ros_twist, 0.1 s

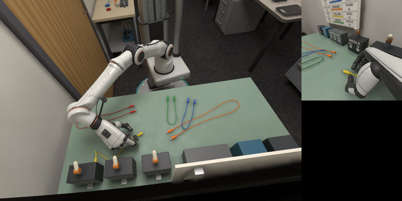R 610 -354 26, -16 55 -82, 96 28 0, 12, tips 24 43 155, 25 90 157, 9 62 105, -14 57 94, -30 55 85. Base. Camera 927 -283 748, -56 8 -82, 27 96 -9

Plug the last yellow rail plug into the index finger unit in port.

twist: {linear: {x: 0.013, y: 0.062, z: -0.043}, angular: {x: -0.01, y: -0.01, z: -0.11}}
gripper: {position: 0.012}
thumb: {thumb_x: 0.000, thumb_y: 0.000, thumb_z: 0.000}
index: {index_x: 0.000, index_y: 0.000, index_z: 0.000}
middle: {middle_x: 0.000, middle_y: 0.000, middle_z: 0.000}
ring: {ring_x: 0.000, ring_y: 0.000, ring_z: 0.000}
little: {little_x: 0.000, little_y: 0.000, little_z: 0.000}
cmd_vel: {linear: {x: 0.000, y: 0.000}, angular: {z: 0.00}}
